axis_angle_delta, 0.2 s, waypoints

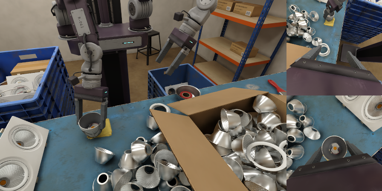R 538 -151 64, 38 -22 -90, -50 -86 0, 87. L 449 177 212, 0 -55 -84, -100 0 0, 100. Camera 972 -69 512, -75 22 -63, 29 96 -1

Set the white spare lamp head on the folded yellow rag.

right position: 0.0 0.0 0.0; gripper: 10.6
left position: 0.0 0.0 0.0
